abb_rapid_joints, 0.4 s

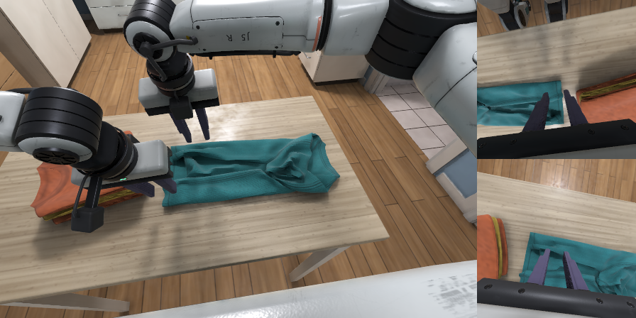R joints 97 2 -97 78 -93 86 76, 501 37 894, 18 -6 -98, 1 -100 7, 31. L joints 107 40 -113 131 77 -67 93, 384 121 866, 24 -9 -97, 0 100 -9, 36. Torso joints 316. Base. Head -8 54. Camera 142 -10 1275, 58 -8 -81, -14 -99 0
T_ROB_R: MoveAbsJ [96.5,1.7,-97.2,77.8,-93.4,85.6,75.6], vmax, fine, tool0;
T_ROB_R: g_MoveTo 31.4;
T_ROB_L: MoveAbsJ [107.0,40.4,-113.3,130.8,77.3,-67.5,93.3], vmax, fine, tool0;
T_ROB_L: g_MoveTo 35.9;
Set_torso [316.1];
Set_base [0.0,0.0,0.0];
Set_head [-7.9,53.9];

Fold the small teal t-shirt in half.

T_ROB_R: MoveAbsJ [93.1,-11.4,-99.1,60.0,-95.3,83.7,71.3], vmax, fine, tool0;
T_ROB_R: g_MoveTo 36.4;
T_ROB_L: MoveAbsJ [105.5,40.0,-114.2,130.6,75.1,-66.9,94.2], vmax, fine, tool0;
Set_base [-0.2,0.0,0.0];
